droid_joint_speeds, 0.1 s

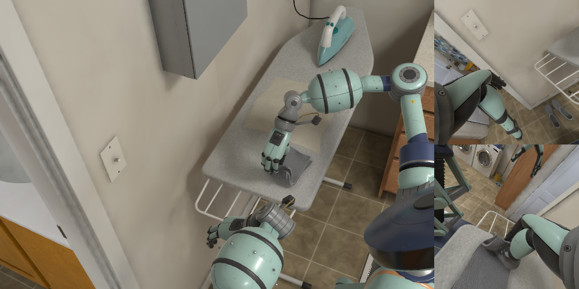R joints -44 113 42 106 137 -59 -62, 463 -297 946, 1 0 -100, 15 99 0, 3, tips 14 38 124, 19 56 126, 2 56 127, -12 47 122. L joints 122 32 -90 126 -95 90 -85, 426 52 1061, 0 0 -100, -100 0 0, 96, tips 15 12 123, 21 -106 124, 4 -106 125, -13 -107 122. Torso joints 303. Camera 117 577 2097, 36 -57 -74, -89 -45 -8

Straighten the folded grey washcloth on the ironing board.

[0.04, -0.16, -0.03, -0.10, -0.03, -0.18, -0.14, 1.00, 0.000, 0.000, 0.000, 0.000, 0.000, 0.000, 0.000, 0.000, 0.000, 0.000, 0.000, 0.000, 0.00, -0.02, 0.00, -0.01, 0.00, 0.00, 0.01, 0.00, 0.000, 0.000, 0.000, 0.000, 0.000, 0.000, 0.000, 0.000, 0.000, 0.000, 0.000, 0.000, 0.000]
